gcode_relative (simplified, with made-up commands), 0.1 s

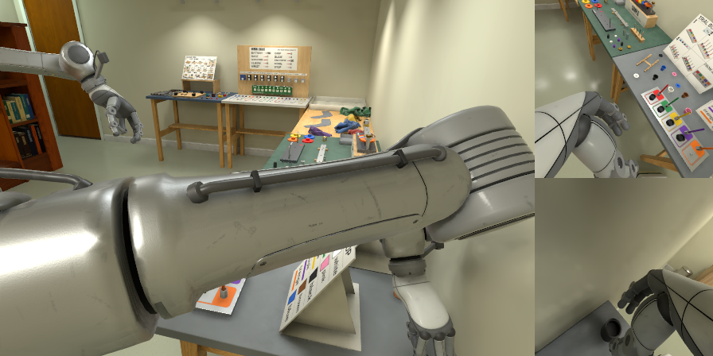R 617 -412 53, 7 -6 -100, -64 -77 0, 47, tips 13 19 134, 26 82 136, 7 82 136, -11 43 71. L 469 400 339, -25 -65 -72, -84 -23 50, 47, tips 13 -19 134, 26 -82 136, 7 -82 136, -11 -43 71. Base. Camera 115 -455 579, 68 61 -40, 67 -74 1

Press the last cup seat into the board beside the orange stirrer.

T1 G91 G1 X-0.3 Y-0.8 Z-10.0 A0.0 B0.0 C0.0 S46.4
